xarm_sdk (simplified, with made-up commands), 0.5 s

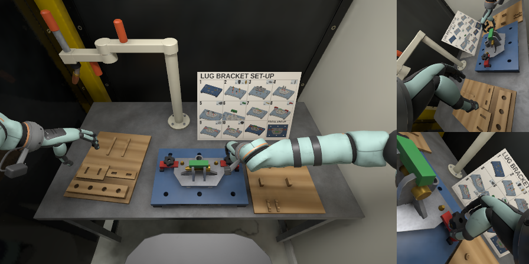R 423 -115 103, 0 0 -100, 97 26 0, 29, tips 12 11 104, 12 68 106, 5 37 54. L 347 317 262, -1 -1 -100, -77 64 0, 60, tips 13 -3 104, 20 -75 105, 5 -76 105. Base. Head 0 50. Camera 83 1 690, 62 0 -78, 0 -100 0
right.set_servo_cartesian([422.7, -114.7, 103.1, 180.0, -0.2, 104.9])
right.set_gripper_position(302)
right.move_thumb(12.1, 10.9, 104.5)
right.move_index(12.4, 67.6, 105.7)
right.move_middle(5.2, 36.8, 54.2)
left.set_servo_cartesian([347.1, 317.3, 262.1, 180.0, -0.6, -129.9])
left.set_gripper_position(628)
left.move_thumb(12.5, -3.3, 104.5)
left.move_index(19.7, -75.5, 105.5)
left.move_middle(5.3, -75.5, 105.4)
base.move(0.0, 0.0, 0.0)
head.move(0.1, 49.9)

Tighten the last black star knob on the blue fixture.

right.set_servo_cartesian([411.5, -118.9, 104.8, 180.0, -0.2, 104.9])
right.set_gripper_position(458)
right.move_thumb(12.0, 0.7, 104.4)
right.move_index(12.4, 77.5, 105.4)
right.move_middle(5.2, 36.8, 61.1)
left.set_servo_cartesian([346.8, 317.2, 262.2, 180.0, -0.6, -129.9])
left.set_gripper_position(630)
left.move_thumb(12.5, -3.0, 104.5)
left.move_index(19.6, -75.7, 105.4)
left.move_middle(5.4, -75.0, 105.4)
base.move(-0.1, 0.0, 0.0)
